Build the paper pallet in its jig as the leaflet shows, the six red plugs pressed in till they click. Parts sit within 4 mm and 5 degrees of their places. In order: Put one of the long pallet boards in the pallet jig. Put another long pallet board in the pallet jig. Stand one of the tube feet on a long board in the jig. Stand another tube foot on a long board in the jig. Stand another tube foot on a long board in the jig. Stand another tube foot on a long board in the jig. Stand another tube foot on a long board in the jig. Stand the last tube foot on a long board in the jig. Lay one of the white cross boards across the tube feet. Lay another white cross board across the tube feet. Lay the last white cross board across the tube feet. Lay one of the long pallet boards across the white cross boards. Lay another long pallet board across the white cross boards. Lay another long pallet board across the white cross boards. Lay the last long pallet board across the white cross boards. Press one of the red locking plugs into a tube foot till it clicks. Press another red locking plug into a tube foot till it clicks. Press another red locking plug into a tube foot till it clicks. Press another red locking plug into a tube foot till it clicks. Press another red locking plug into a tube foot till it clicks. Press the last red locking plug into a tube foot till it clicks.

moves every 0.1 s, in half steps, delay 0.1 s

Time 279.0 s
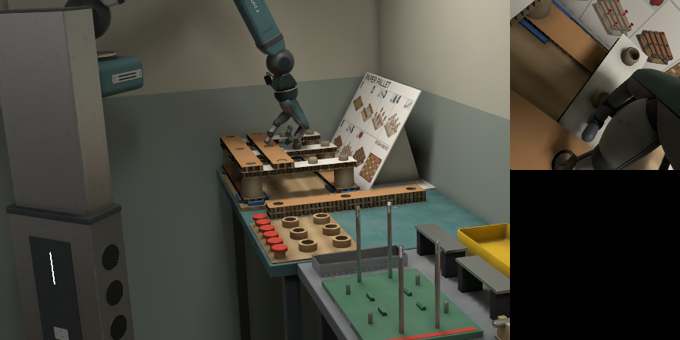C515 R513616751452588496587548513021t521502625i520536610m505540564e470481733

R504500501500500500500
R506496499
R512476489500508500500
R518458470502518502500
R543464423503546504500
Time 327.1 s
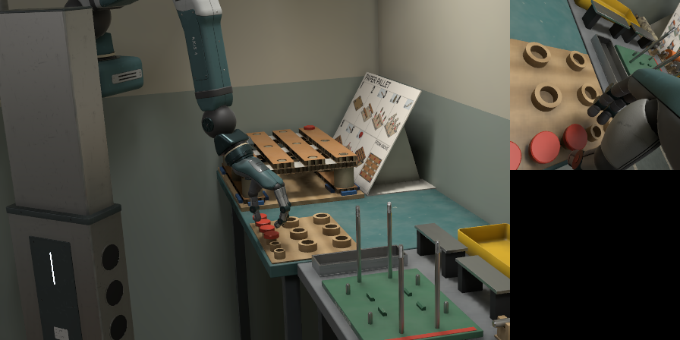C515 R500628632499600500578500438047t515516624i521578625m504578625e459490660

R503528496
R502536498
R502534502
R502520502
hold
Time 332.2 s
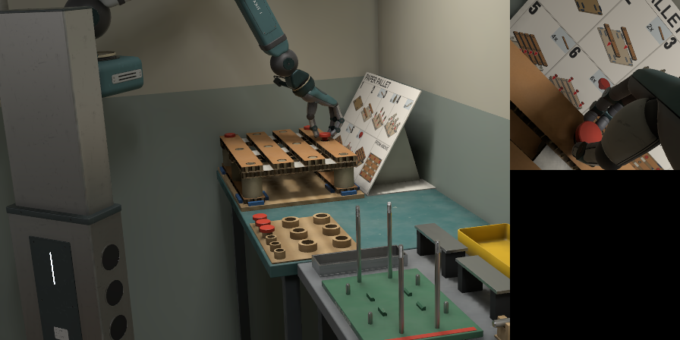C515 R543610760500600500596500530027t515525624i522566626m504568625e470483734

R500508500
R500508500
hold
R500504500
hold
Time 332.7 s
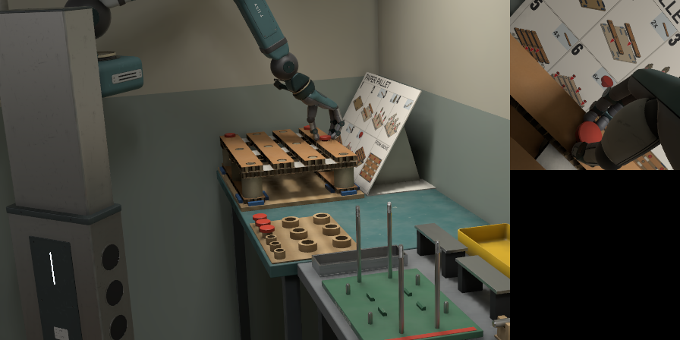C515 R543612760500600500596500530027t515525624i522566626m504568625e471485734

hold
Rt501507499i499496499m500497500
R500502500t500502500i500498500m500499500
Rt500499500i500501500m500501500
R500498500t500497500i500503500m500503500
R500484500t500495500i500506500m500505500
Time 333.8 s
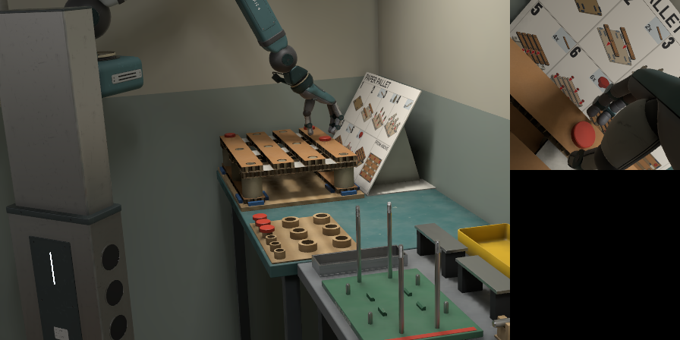C515 R539607759495600498595505530048t515515625i522578626m503578626e469480733

R479510491m501500500
R490514497499500504500
R498516500
R500516498i499500500
R498516498i499500500
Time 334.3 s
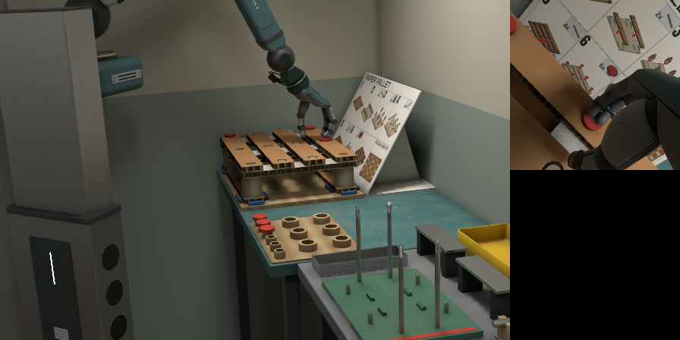C515 R535609757491600497595510529047t515515625i522577626m504577625e469480733

Ri499501500m500501500
hold
Rm500502500
R495512493i500502500
R489502476497504504500
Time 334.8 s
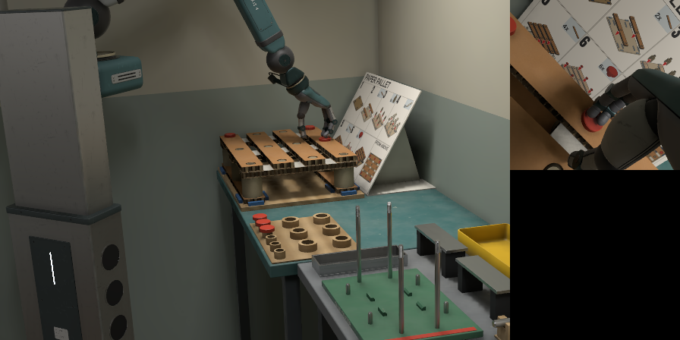C515 R535609757492600498595509529047t515515625i521577625m504577625e469480733

R480494451500508502500i500502501m500502501
R469494413500514500500
R459494383500520498500i500499500m500499500
R449498368500524498500
R446502364500526498500
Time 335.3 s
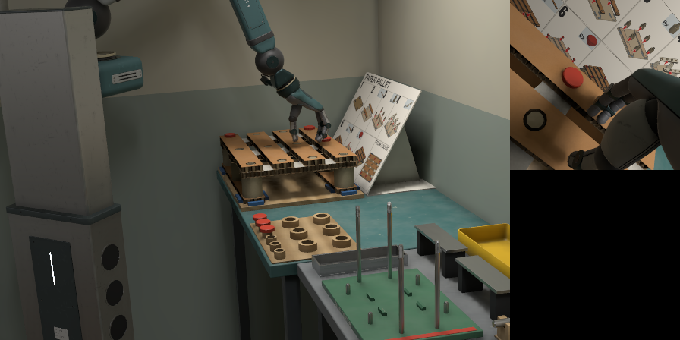C515 R527608735493600499599507515048t515515625i521578625m504578625e468473722

R446502364498528498500
R448502362499530496500
R448502360499532496500
R448502362499532496500
R450502364499534496500
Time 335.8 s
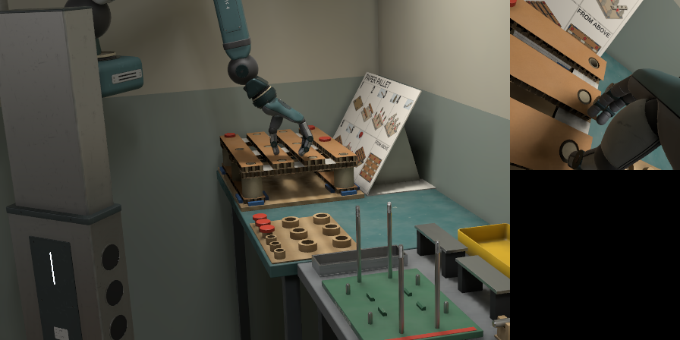C515 R513609701496600501599504488048t515515625i521578625m504578625e466470703

R448504364498534498500
R446508360498536498500
R448514360496536497500
R458530361496534497500
R470548367498532498500
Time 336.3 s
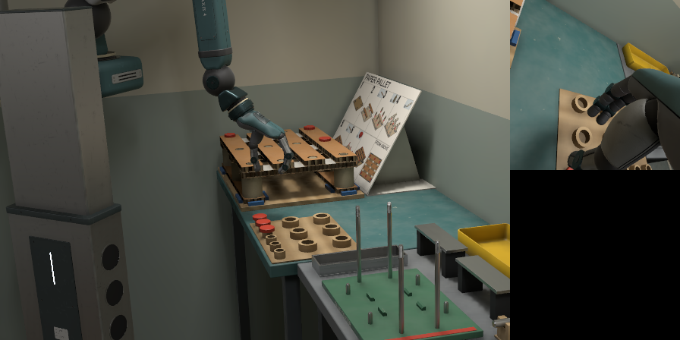C515 R501612668499600501591501458048t515515625i521578625m504578625e462472681

R485568375498528498500
R495578386498522500500
R500568411498516500500
R500550439498510500500
R500526468
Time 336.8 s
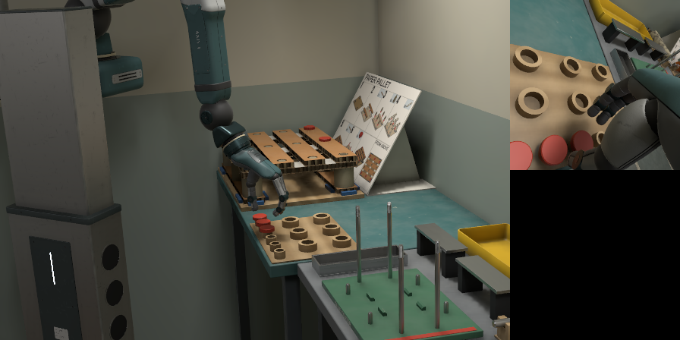C515 R499629644500600501582501443047t515515625i521578625m504578625e462489665

hold
hold
hold
R498512500
R498524500
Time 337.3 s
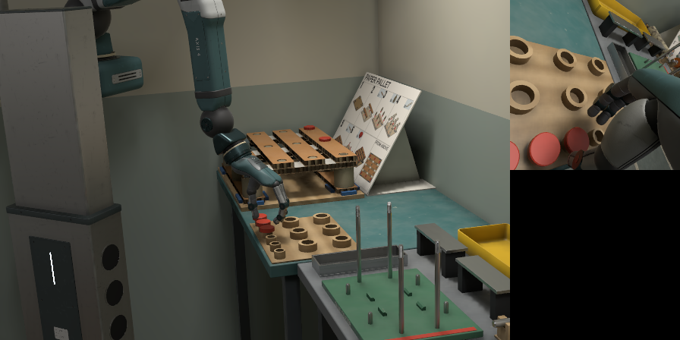C515 R499631642500600500582500442047t515515625i521578625m504578625e462491664

R498530500
R500528500
R500518500
hold
hold
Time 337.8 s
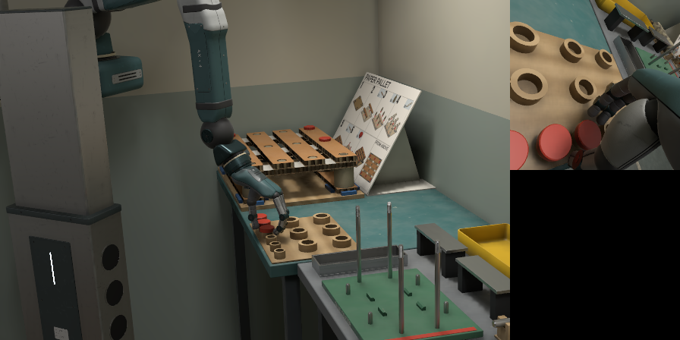C515 R499636642500600500582500442047t515515625i521578625m504578625e463496663

hold
R500500500t500512500i500488500m500488500
hold
Rt500512500i500488500m500488500
Rt500502500i500499500m500499500
Rt501506498i500497499m500499499
R500502502t501512497i499495498m500498498
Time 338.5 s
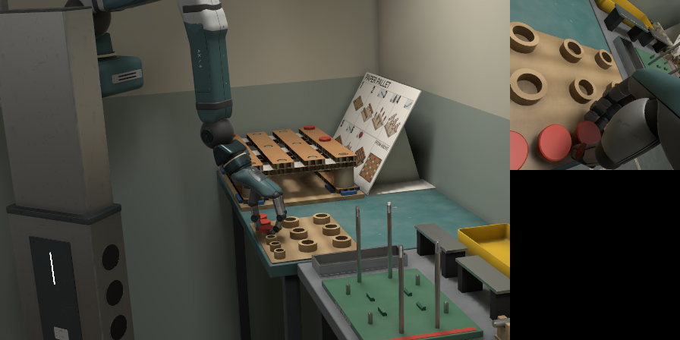C515 R499636642500600500582500442030t515523625i521568626m504568626e463496663

R500498502t501513496i499493498m500496498
R500480500t501514497i499491498m500494499
R500456502t501513497m500494499
R500430512500498500500
R500412528500494500500
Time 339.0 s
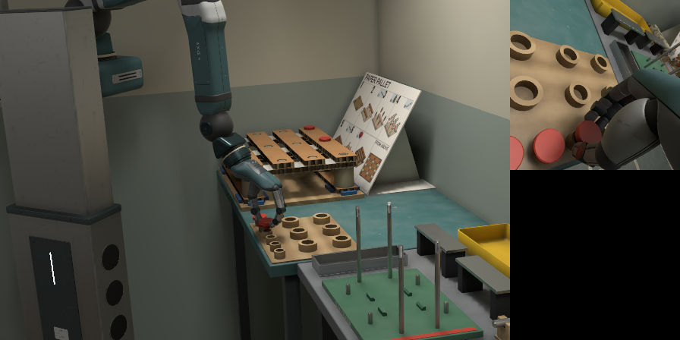C515 R499628643500600500582500443027t515525624i521567625m504568626e462488665

R500406563500488500500
R497412594500482500500
R492428620500476500500
R486446635502472500500
R481468643502470502500
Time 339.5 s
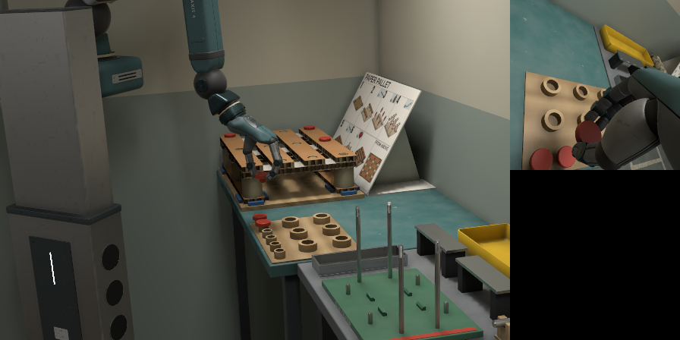C515 R497607667501600499591499458027t515525624i521567625m504567626e458468681

R476484646502466502500
R474494648500464500500
R472496650502462500500t500513497
R471496652502460500500
R473496654502456500500
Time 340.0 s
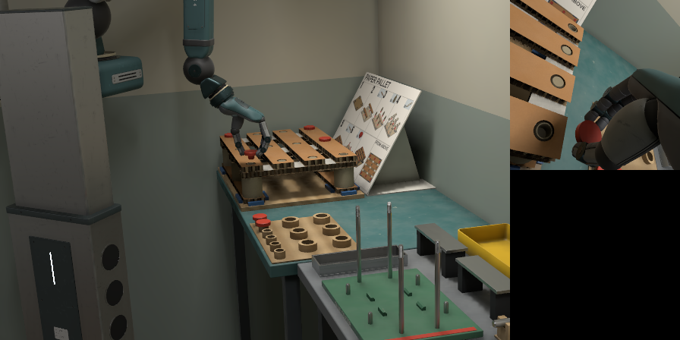C515 R491605699500600499599500485027t515525624i521567625m504567626e461464698

R479498655502454500500
R481498653502454500500
R476496646502456500500
R469496637502458500500
R473508607502468500500
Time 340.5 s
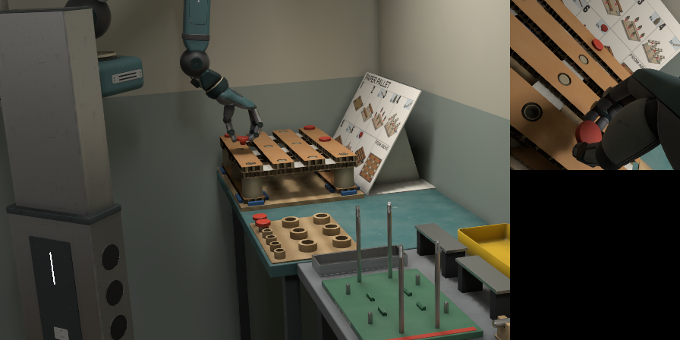C515 R484603738500600499596500528027t515525624i521567625m504568626e458462728

R484520573502480500500
R493518537
hold
hold
hold
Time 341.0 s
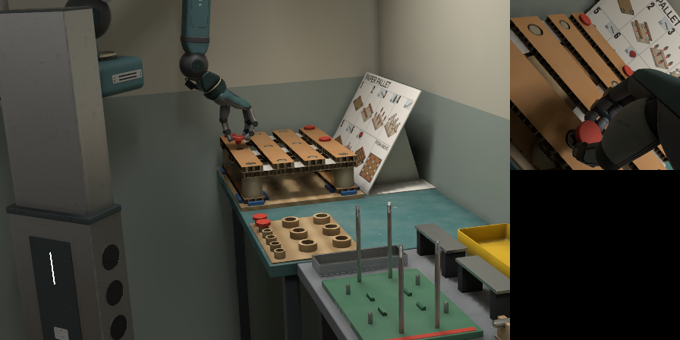C515 R482606748500600500593500536027t515525624i521567625m504568626e458465735

hold
hold
R504506503
R506512503
R506518503
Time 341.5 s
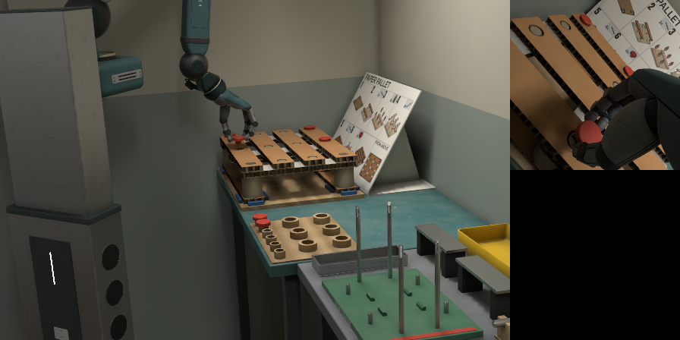C515 R483607748500600500593500536027t515525624i521567625m504568626e459467735

R502522500
R500518500
R498512502
R500508502t499512497m501494498
R500508500
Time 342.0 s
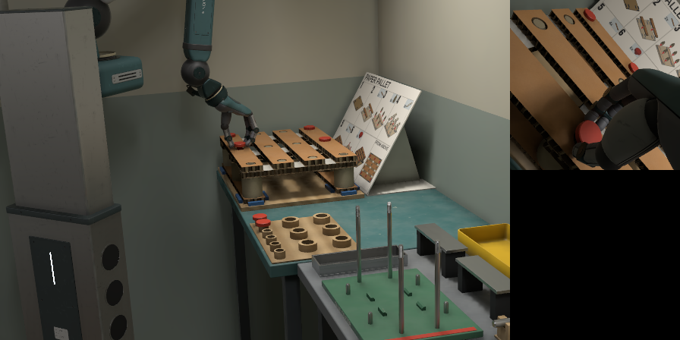C515 R483611748500600500593500536027t514525624i521567625m504568626e462471736

hold
hold
hold
R500502500t501510498i500494498m500496498
Rt501503499i500498499m500498499
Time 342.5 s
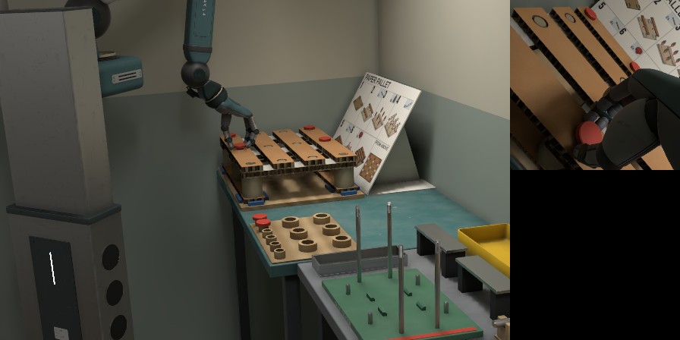C515 R483612748500600500593500536027t513525624i521566625m504568626e463472736

R500498502t500499500i500501500m500501500
R500494502500500500500t500495501i500505501m500505501
R498480502t500493500i500507500m500507500
R496470499t501490500i500510500m500510500
R487474494497500506500t501493500
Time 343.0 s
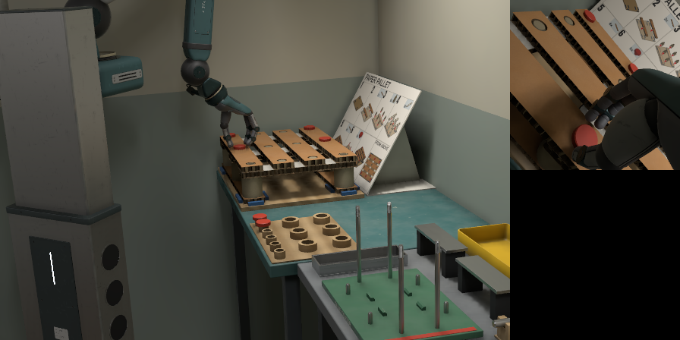C515 R483609749500600500593500536039t513519624i521573625m504574625e460468736

R475488489494500511500t501497500m500504500
R471498488494500513500
R471502488494500513500t501500500
R481510491
R494516497
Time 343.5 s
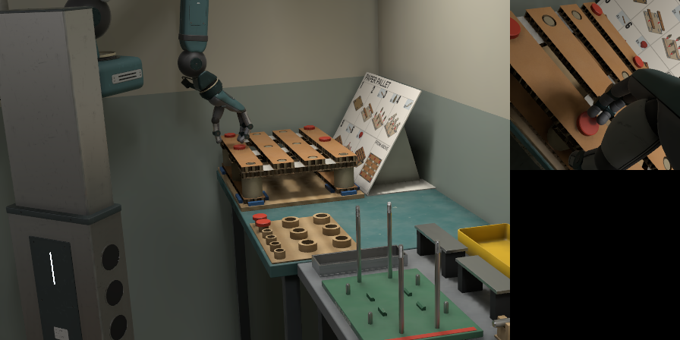C515 R476608746491599496593510536047t515516624i521577625m504578625e458464735

R500518500
R502514500
R500512500
Ri500502501
Ri500503501m500502501
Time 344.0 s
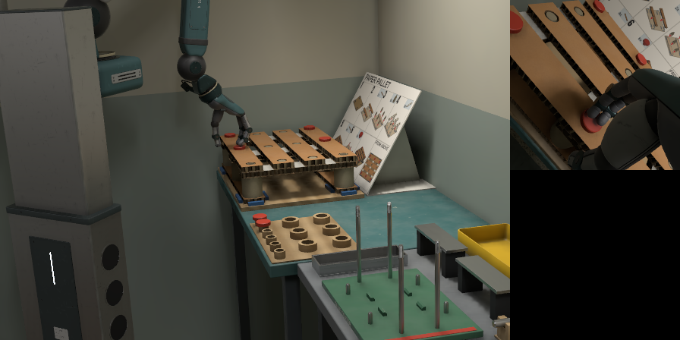C515 R476610746492600497593509536045t515516624i521576625m504576625e459467735

Rm500503501
R499508496i501504501
R503498476497508504500i501505501
R511490449500516502500m500503501
R526490409500530498500m500501500
R537494378501540496500i499499500m500499500
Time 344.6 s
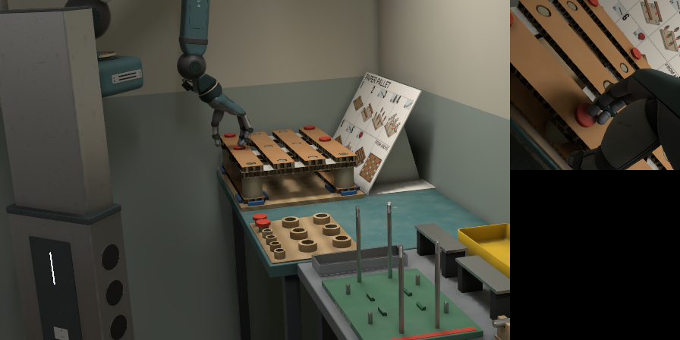C515 R477609742491600497595509531049t515516624i522579626m504579626e460466732

R537498360501546496500
R534500353499546494500i500498500
R534500351499546494500
R536504350499544494500
R536508350497542494500
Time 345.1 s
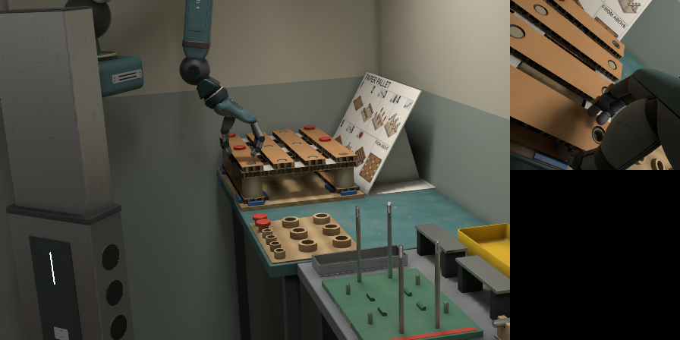C515 R487608705495600501599505489048t515516624i521578626m504578626e463466701

R534514351497538494500
R530526355497536496500
R523542358497532496500
R518562369496528497500
R512576385498524498500
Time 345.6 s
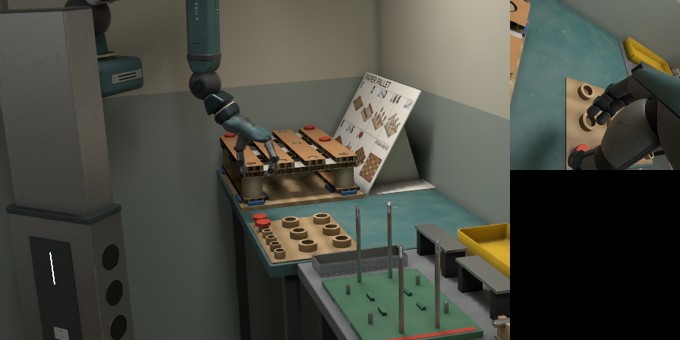C515 R495615670500600501591501458047t515516624i522578626m504578626e463477678

R506570412498518500500
R502554440498512500500
R498530467
hold
hold
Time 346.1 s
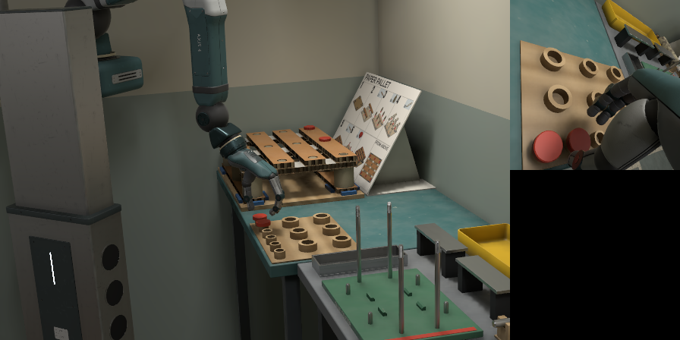C515 R497629653500600500585501448047t515516624i522578626m504578626e464488669

hold
R502512498
R502526498
R502534498
R500530500
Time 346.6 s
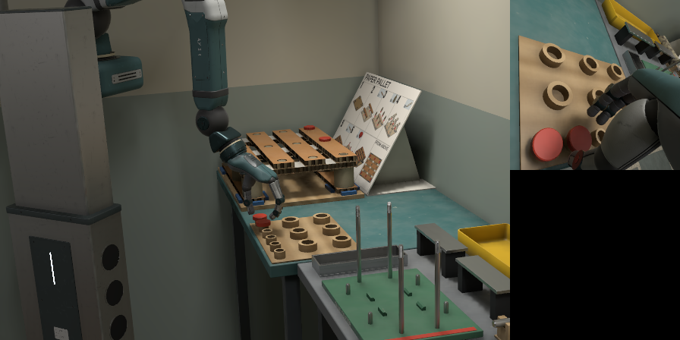C515 R497632653500600500585500448047t515516624i522578626m504578626e466493668

R500518500
hold
hold
hold
R500502500t500512500i500487499m500487499
R500504500
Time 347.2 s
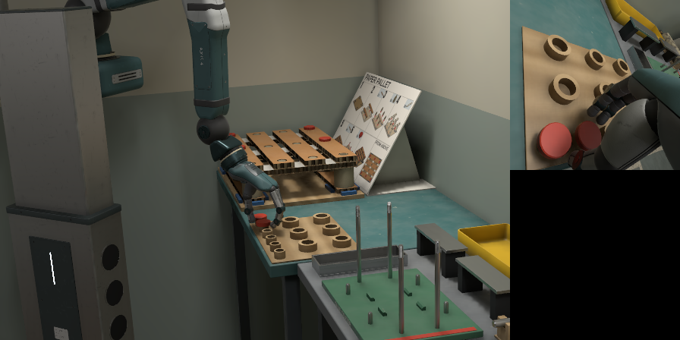C515 R497636653500600500585500448047t515516624i522578626m504577626e466495668

Rt500511500i500486500m500487500
Rt500506500i499495500m500501500
Rt500503499i499500499m500499499
Rt501508498i499497498m500498498
R500498500t501508497i500495498m500496498
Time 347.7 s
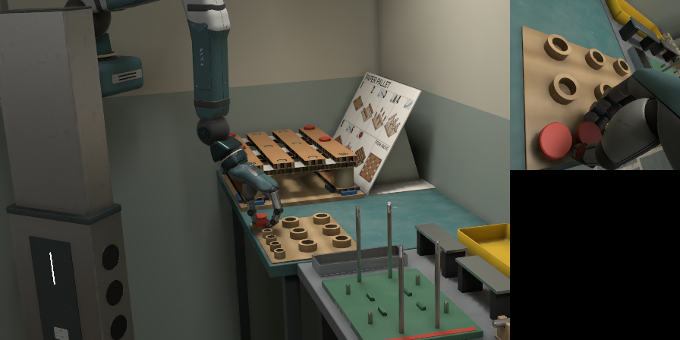C515 R497636653500600500585500448029t515524625i521567625m504569625e466495668

R500482500t501508498m500496499
R500460502t500508498i500494499m500495499
R501434510500498500500
R501418522500494500500
R505410555500488500500
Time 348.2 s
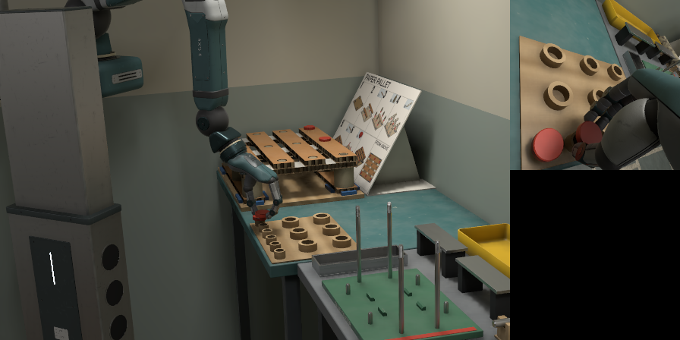C515 R497626654500600500586500449027t515525624i521566625m504568625e463484671

R513412586500480500500t500511498i499494499
R534424606500474500500t500512497i499493498m501495498
R560440609502470500500t500513497
R583460606502470500500
R597476602502470500500i500493498
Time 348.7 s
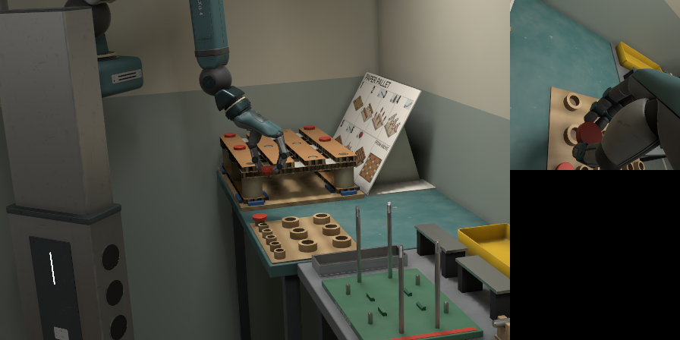C515 R506607676500600500594499467027t515525624i521566625m504567625e461468690

R606488599500472500500
R608494597500474500500
R608498597500476500500
R608498599500478500500
R604496597500480498500
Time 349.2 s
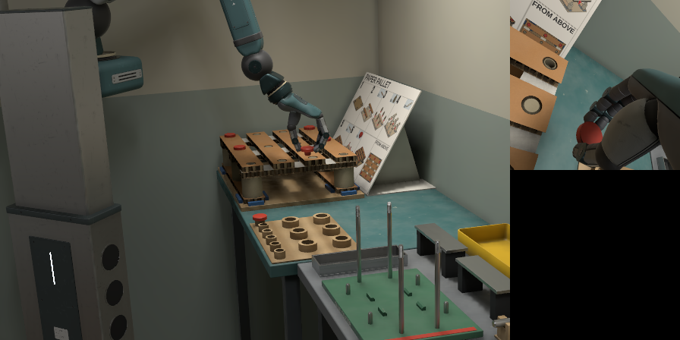C515 R532604700500600499600500490027t515525624i521565625m504568625e468472705

R597498588500482498500
R572508566500488498500
R545516542500494500500
R519514521
R507506509500500498500
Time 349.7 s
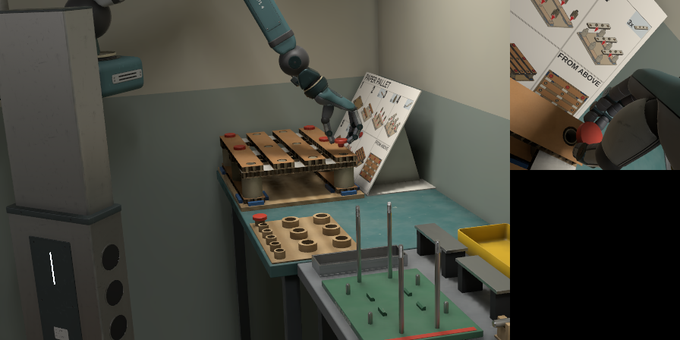C515 R550605716499600499600501502027t515525624i521565625m504568625e472480712

R499500504500500498500
hold
hold
hold
R500506500
R500512500
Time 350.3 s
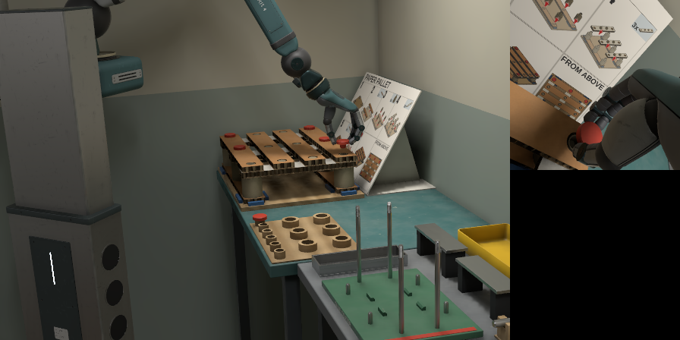C515 R551606717500600500600500502027t515525624i521565625m504568625e473481712

R500518502t502513497
R498520502
R498518502
R498512500
R500508500t501511498i499495499m500495499
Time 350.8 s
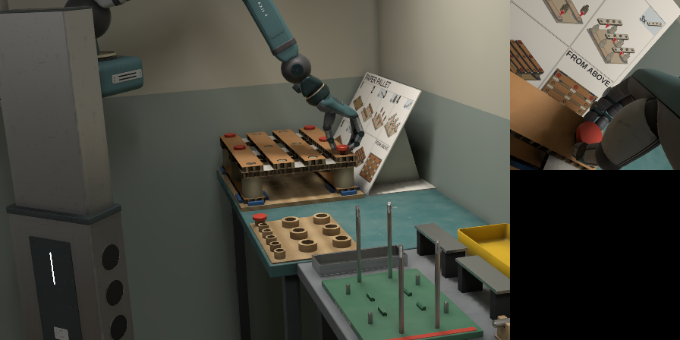C515 R551610718500600500600500502027t515525624i521565625m504567625e474484712

R500508500t501508499i500496499m500496499
hold
hold
hold
R498500502t500504499i500498499m500498499
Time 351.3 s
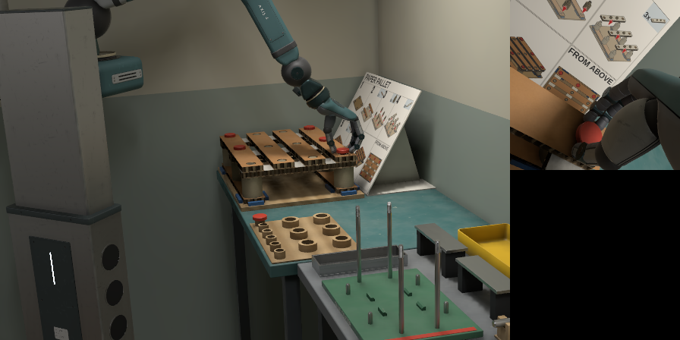C515 R551612718500600500600500502027t515525624i522566625m504568625e475485712

Rt500500499i499500500m500500501
Rt500498500i500502500m500502500
R500494500t500496500i500504500m500504500
R500482500t500491500i500511500m500510499
R498470500t500493500
